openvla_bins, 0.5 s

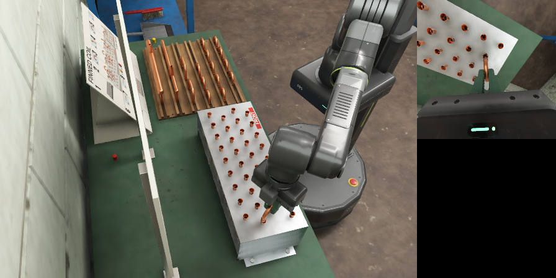R 149 157 838, -1 62 78, 70 56 -44, 9. Base. Camera 926, 1 -62 -78

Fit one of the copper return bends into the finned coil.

129 131 133 128 128 128 0 128 128 128
